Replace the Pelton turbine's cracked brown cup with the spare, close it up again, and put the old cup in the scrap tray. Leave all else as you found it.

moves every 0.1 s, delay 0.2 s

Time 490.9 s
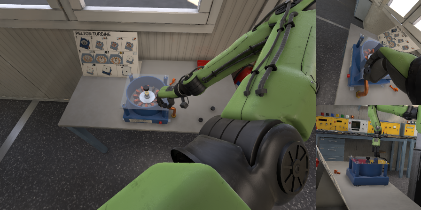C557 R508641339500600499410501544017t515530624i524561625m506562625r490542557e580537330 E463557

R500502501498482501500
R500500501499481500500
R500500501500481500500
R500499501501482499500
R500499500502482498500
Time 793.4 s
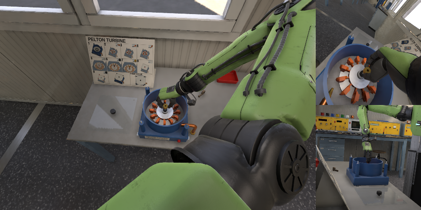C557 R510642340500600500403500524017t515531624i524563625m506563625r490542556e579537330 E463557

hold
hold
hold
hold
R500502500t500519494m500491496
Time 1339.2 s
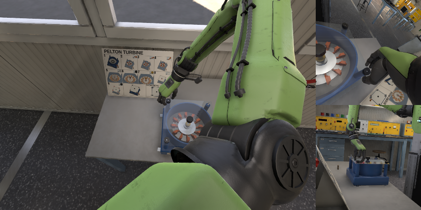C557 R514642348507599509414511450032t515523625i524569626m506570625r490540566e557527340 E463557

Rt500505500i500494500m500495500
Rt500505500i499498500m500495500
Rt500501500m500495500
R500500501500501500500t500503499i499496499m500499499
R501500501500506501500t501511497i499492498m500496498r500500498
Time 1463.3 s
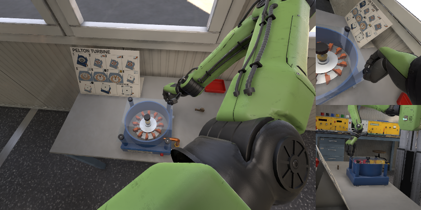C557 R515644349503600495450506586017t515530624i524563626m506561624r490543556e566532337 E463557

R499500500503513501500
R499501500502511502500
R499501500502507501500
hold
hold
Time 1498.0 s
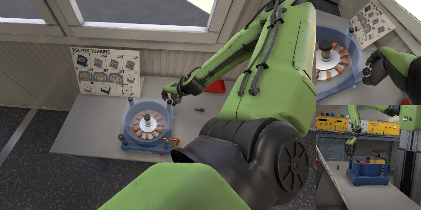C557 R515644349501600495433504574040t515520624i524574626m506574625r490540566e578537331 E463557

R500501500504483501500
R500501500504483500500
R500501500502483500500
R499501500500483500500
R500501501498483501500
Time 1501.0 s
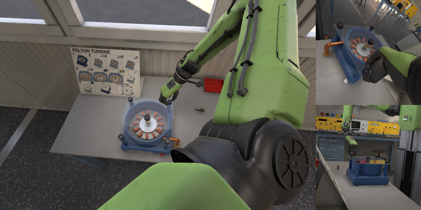C557 R516644348507599509409511460022t515528625i524564626m506565626r490540566e561529339 E463557

Rm500497499
R500501500500505500500t501512497i499492498m500495498r500500499
R501501500499510501500t502523492i499487496m499491495r500500497
R501501500499513502500t502523492
R501501499499513502500t503521493r500500497
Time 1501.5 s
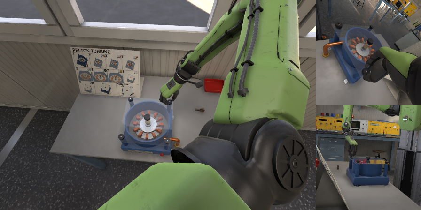C557 R516644348508599508406510466018t514529625i524563626m506562626r490540564e563529338 E463557

R500500500499514503500t505522492i497487496m500489495r500500497
R500500500499515503500t507525491i497486495m500487494
R501501500498515503500t508528489m499486493r500500497
R501501500498515503500i497486495
R500501500499510502500t511527490m499485493r500501497
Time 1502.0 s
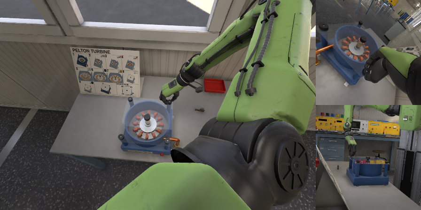C557 R515644348505600504401505491016t510531624i524562625m507563625r490540560e572533334 E463557

Rt512527490m500486494
hold
Rt513527490i497485495r500501499
R500501499499501500500
R500501499499505501500t514528489r500501499
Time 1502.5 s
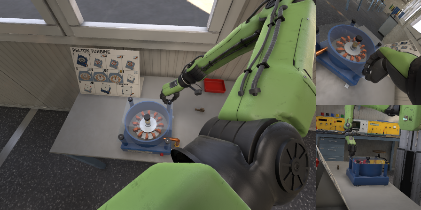C557 R515644348503600503400503499016t510531624i525561626m507562625r490542557e574534333 E463557

R500501499498509502500
R501502500498513502500
R501502500498514502500t516528489i496486494r500501500
R500502500498515502500
R500503500498515502500t518529488
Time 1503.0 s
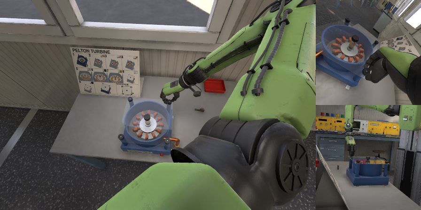C557 R515644348501600500401501515015t509531624i525561626m507562625r490543556e578536331 E463557

R500503500499514501500
R500503501501512500500
R501503501501508500500
R501502501500504500500
R501502501
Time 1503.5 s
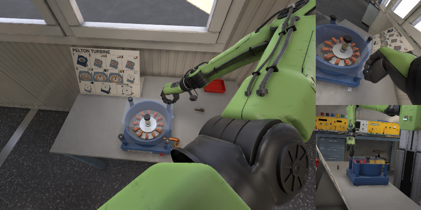C557 R515644349499600500407499535016t512529624i524559625m507562625r490543556e582539329 E463557

Rt517530488i497488496
Rt513523492i498491497m499490496
Rt505508498i499497499m499496499
Rt500499500i500501500m500501500
Rt500498500i500502500m500502500
Rt501497500i500504500m501503500
Rt501497500i500504500m500504500
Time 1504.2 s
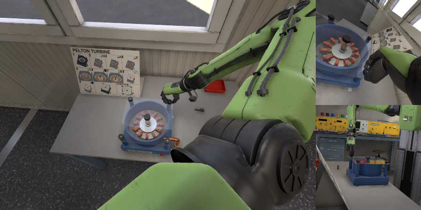C557 R515645348499600499407499536019t511527624i525560625m506563625r490543556e583539328 E463557

Rt502491500i500512500m500510500r500498504
Rt502493500i499513500r500499505
Rt502496500i499508500r500499505
Rt502499500r500499505
Rr500499504
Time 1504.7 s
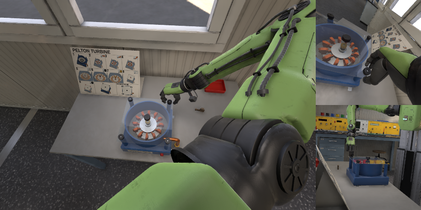C557 R515645348499600499407499537039t513519624i524574625m507573625r490542560e583540328 E463557

Rt501500500r500499504
hold
hold
R500498500
R500491500e499491500
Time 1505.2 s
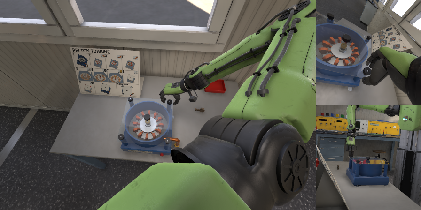C557 R515645348499600499407499537040t515519624i524574625m507574625r490541566e583540328 E463557

R500484500e499484500
R500481499e500481500
R500484499e500485500
hold
hold
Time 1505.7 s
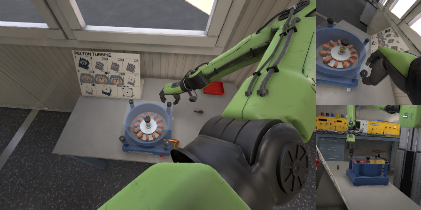C557 R515645348499600499407499537040t515519624i524574625m507574625r490541566e583539328 E463557

hold
hold
hold
R499499500t500504500i500497500m500497500
R499499501501501500500t500505500i500496500m500496500
R499498503t500504500
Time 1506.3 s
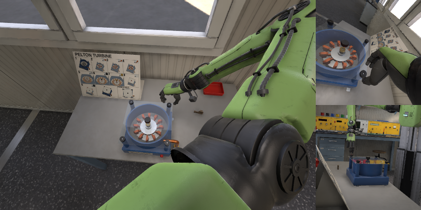C557 R515645348499600499407499537040t515519624i524574625m507574625r490541566e583539328 E463557

R499497505501502500500t501506499i499498500
R499496508502503500500t500501500i500499500
R499495510502504500500t501508498i499496499m499496499r500500499
R500495511502505500500t500498501i500500501m500500501r500499500
R501496513503506500500m500501501
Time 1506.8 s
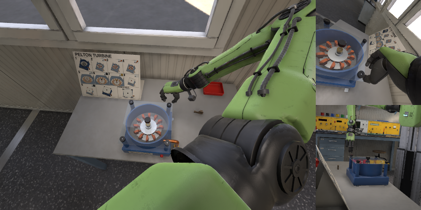C557 R515644351499600502408498540029t515526624i524570625m507570625r490541566e583539328 E463557

R503497513502507500500r500500501
R505499512502508500500
R507500511501510500500
R508502511501510500500
R509504509500510500500
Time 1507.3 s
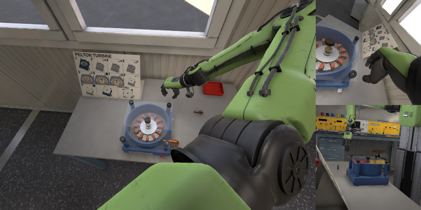C557 R516643358500600505414497551031t515524625i523570626m506570626r490540566e583539327 E463557

R511505508500511500500
R512506507500511500500
R513507506499511501500
R513507505499510501500
R513508505499510500500
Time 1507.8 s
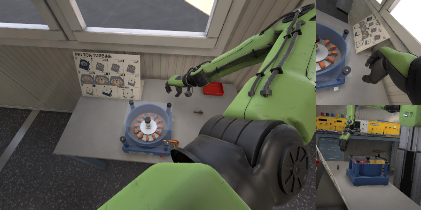C557 R522645363500600505426497567031t515524625i523570626m506570626r490540567e586542326 E463557

R514508504499510500500
R515508503499510500500
R515508502499510500500
R515508502499510500500
R515509501499510501500
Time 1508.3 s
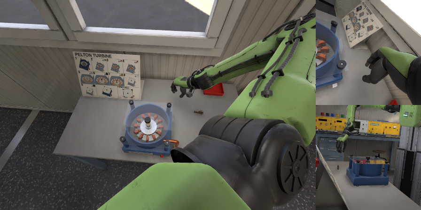C557 R529649365500600503440498580031t515524625i523570626m506570626r490540567e589545323 E463557

R515509501499510501500
R515509500499509500500
R515509499499509500500
R515509499499510500500
R516508499499510501500
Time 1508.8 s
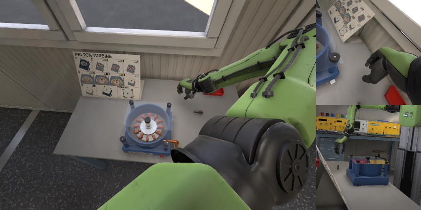C557 R537654365499600501455499589031t515524625i523570626m506570626r490540567e592549320 E463557

R516508499499510501500
R517508498499510500500
R517509497499510500500
R517509497500510501500
R517509497500510501500
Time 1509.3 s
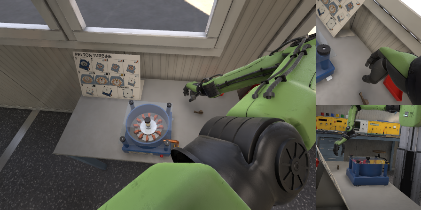C557 R545658365498600499470500595031t515524625i523570626m506570626r490540567e594552318 E463557

R518508497499511500500
R519508497499511500500
R518509496499511501500
R520510495500513501500
R521509494500514501500
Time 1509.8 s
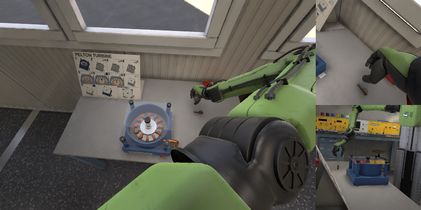C557 R556663363496600499491501600031t515524625i523570626m506570626r490540567e598556312 E463557

R521509493500514502500
R520508493500514502500
R518506495501513502500
R514504497501511502500
R510503498501508501500
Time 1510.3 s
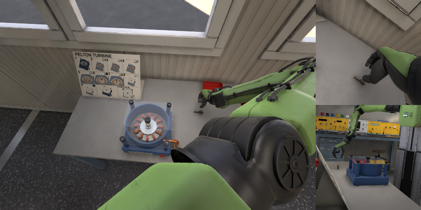C557 R566668360493600500516501599031t515524625i523570626m506570626r490540567e601560306 E463557

R506502499500505501500
hold
R500500500500501500500
hold
hold
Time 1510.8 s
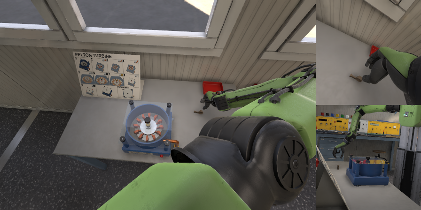C557 R570669360491600502526501596031t515524625i523570626m506570626r490540567e602562305 E463557

hold
R499505500e499504501
R499513500e499512501
R500521500e501523497
R500526500e504533489
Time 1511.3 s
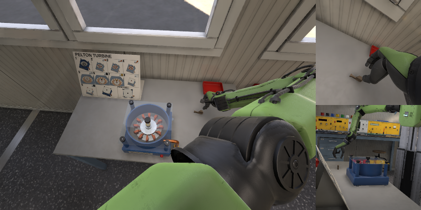C557 R570669360491600502527501596031t515524625i523570626m506570626r490540567e602563305 E463557

R500528500e504535488
R499526501e503531492
R499523501e501525498
R499519501e496512511
R499511501e495502515
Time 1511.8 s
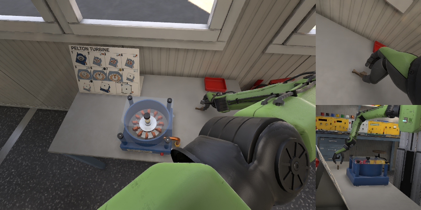C557 R570670359490599503526500596031t515524625i523570626m506570626r490540567e604565301 E463557

hold
hold
hold
hold
Rt500502500i500497500m500499500
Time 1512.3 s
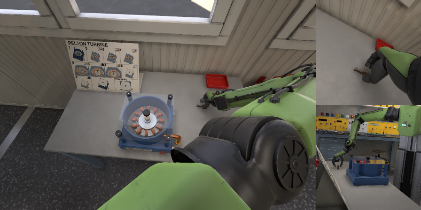C557 R570669360491600502527500596031t515524625i523570626m506570626r490540567e602562305 E463557

R500500500t500506500i500493500m500494500
Rt500506500
Rt500506500i500493500m500494500
Rt500505500i500493500m500494500
Rt500505500i500493500m500494500
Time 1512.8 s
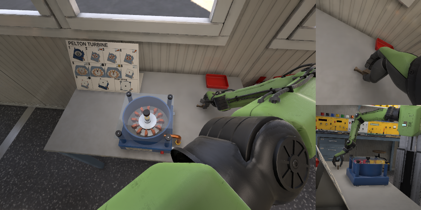C557 R570669360491600502527501596020t515529625i524564626m506565626r490540567e602561305 E463557

Rt500505500i500493500m500494500
Rt500505499i500492499m500494499
Rt500500499i500498499m500496500
Rt500509497i499495498m500497498r500500499
Rt501517495i498493497m499495497r500500497
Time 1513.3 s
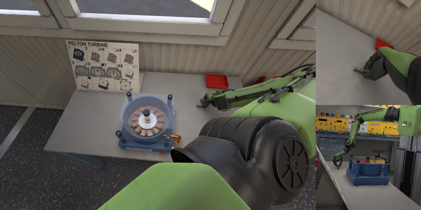C557 R570669360491600502527501596009t515533625i524556627m507557626r490540567e602561305 E463557

Rt502521493i498490496m499493496
Rr500500497
Rt502518494r500500497
R500497500m500492496r500500497e500498499
R500491500r500500497e500492499
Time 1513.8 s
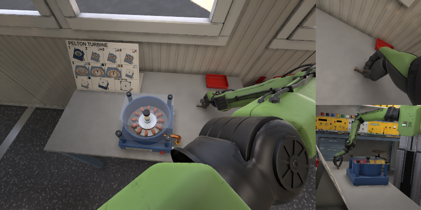C557 R570669360491600502527501596006t515535624i525555626m506557625r490540563e602561305 E463557

R500485500e500485499
R500483499r500501497e500484499
R500488499e500489499
hold
Rr500501498
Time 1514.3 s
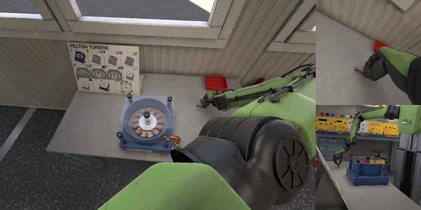C557 R570669360491600502527501596006t515535624i525555626m507557625r490541559e602561305 E463557

hold
hold
hold
R499499501500499500500
R499498504t503518493i497490496r499501500
R499497508501497499500
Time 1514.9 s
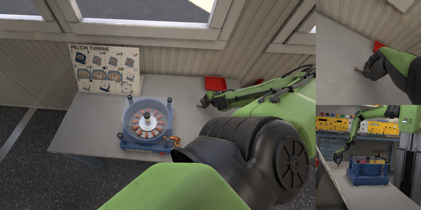C557 R570669360491600502527501596006t515535624i525555626m507557625r490542556e602562305 E463557

R499495511501496499500
R500493515501496499500
R501493517501495498500
R501493518501495498500
R502493518501495499500
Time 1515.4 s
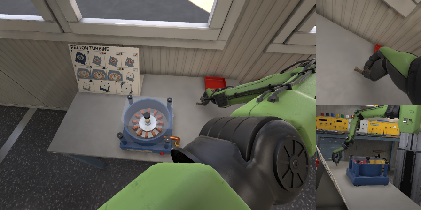C557 R570667365492600503521499598006t515535624i525555626m507557625r489543556e600558309 E463557

R503494517500495499500
R504494516500496499500
R505495514500496499500
R506495513501497499500
R506495512501497499500
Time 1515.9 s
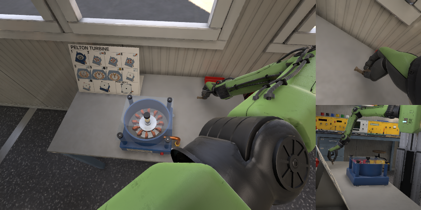C557 R571664373494600503513498599006t515535624i525555626m507557625r489543556e597555314 E463557

R505496511500497499500
R505496510
R506496509500498499500t504518494
R506496509500498499500
R507496508500498499500
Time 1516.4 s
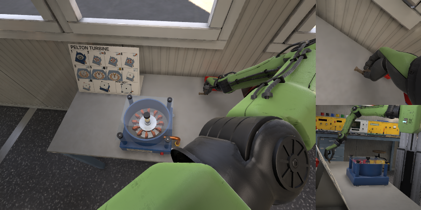C557 R574661380496600503507498600006t515535624i525555626m507557625r489543556e595553316 E463557

R507496508
R506496507500499500500
R505496507500498500500
R505497506
R507496506500499499500
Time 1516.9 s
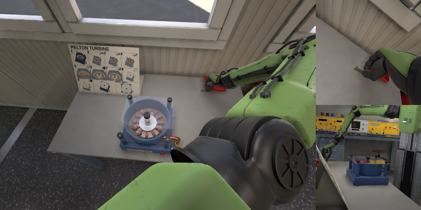C557 R578659384497600502504498600006t516535624i525555626m507556625r489543556e594552317 E463557

R508497506499499499500
R508496507
R508496506500499500500
R508496506500499500500
R508495506500499500500
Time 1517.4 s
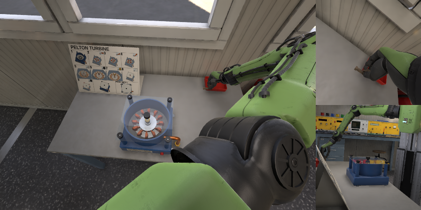C557 R582658388497600501502499600006t516535624i525555626m507556625r489543556e593551319 E463557

R508495507499499499500
R508495507499499499500
R509495507
R510494507500499500500
R510493507500498500500
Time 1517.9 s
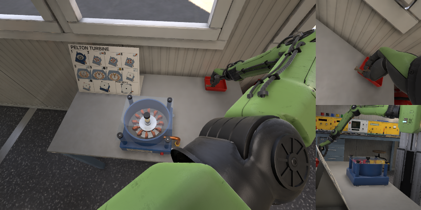C557 R587655391498600500500500600006t516535624i525555626m507556625r489543556e592550320 E463557

R509492507
R510492508499499500500
R511492507
R511492507
R512491507500499500500t502518494i497489496
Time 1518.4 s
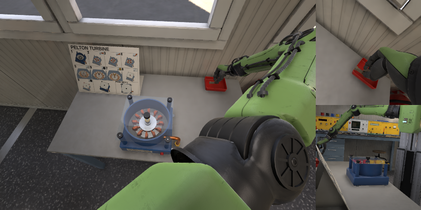C557 R592651395498600499497501600006t516535624i525555626m507556625r489543556e591550321 E463557

R512489507
R512488507500499500500
R511487508500499501500
R510486508
R509485508
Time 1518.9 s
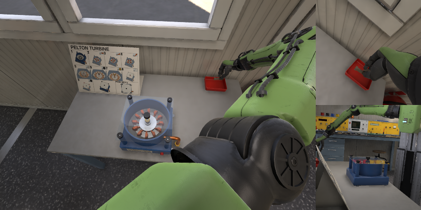C557 R598646398498600499496501600006t516535624i525556626m507556625r489543556e591549321 E463557

R509484508499499500500
R508483509
R506482509500499501500
R504482509501499501500
R503481509501499501500
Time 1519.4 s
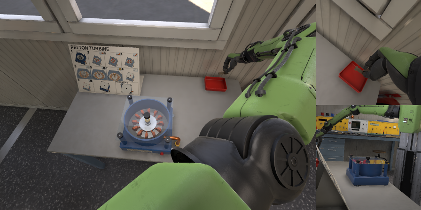C557 R603638403497600498495502600006t516535624i525556626m507556625r489543556e589548323 E463557

R502483508500499501500
R500487507500499501500
R499491505
R499494503
R500496501
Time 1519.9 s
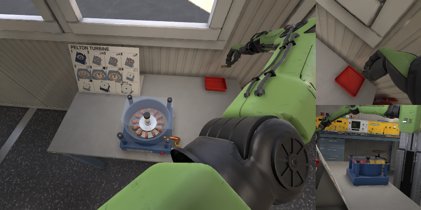C557 R604629407494600499492501600006t516535624i525556626m507556625r489543556e588547324 E463557

hold
Rt501518493i497488495m499493497
hold
hold
hold
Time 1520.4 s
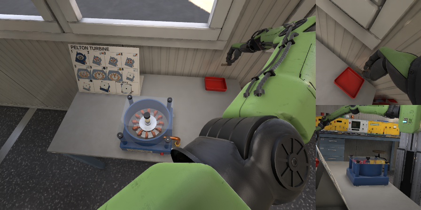C557 R604628408494600499492501600006t516535624i525555626m506557625r489543556e588546324 E463557

R500501500
R500505500e501506500
R500511500e500513500
R500517501e500519500
R500522501e500521500
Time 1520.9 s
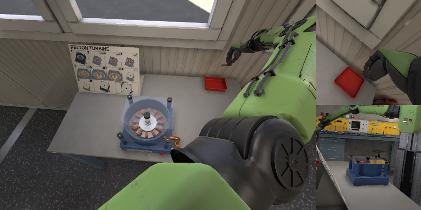C557 R604629408494600499492501600006t515535624i525555626m506557625r489543556e588547324 E463557

R500527500e501524499
R500529500e502524499
R500527500e501523499
R500524501e501523499
R500522501500499501500e500523500
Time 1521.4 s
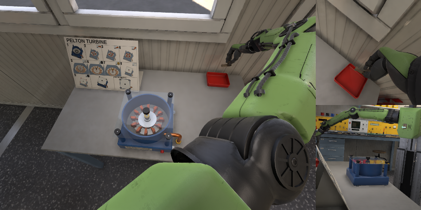C557 R604630408495600499493500600006t515535624i525555626m506557625r489543556e588548324 E463557

R500523501e501523500
R501523501e500523500
R501524501e500523500
R500524501e500523500
R500524501e500523500
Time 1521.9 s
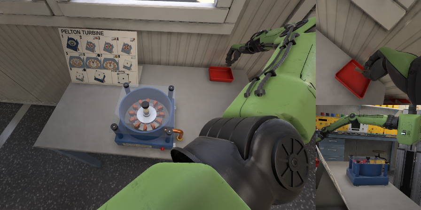C557 R604629408495600500493500600006t515535624i525555626m506557625r489543556e588548324 E463557

R500524501e500522500
R500524501e500523500
R500523501e500522500
R501520501e499522501
R501514501e499519501
